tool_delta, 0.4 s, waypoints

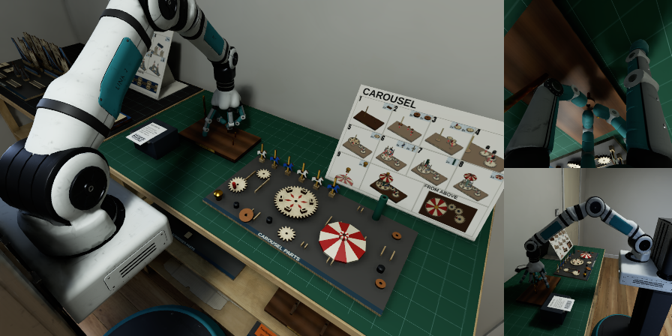R -85 595 941, 0 100 0, 81 0 -59, 15, tips 0 -16 132, 95 -31 143, 10 13 133, -9 13 132, -89 -29 145. Base. Camera 644, 1 65 76, 100 -1 0

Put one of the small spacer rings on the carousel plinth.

R501501511500501500485t500505497i505499496m498496497r502496498l500500500
